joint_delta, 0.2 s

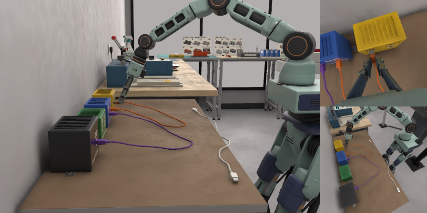R joints 33 57 19 69 -10 33 -18, 725 -234 929, 42 0 -91, 0 -100 0, 16. Torso joints 405. Base. Camera 607 1280 1244, -4 -97 -23, -100 4 0

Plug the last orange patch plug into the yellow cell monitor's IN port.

R495511499479500508500484 B500500500
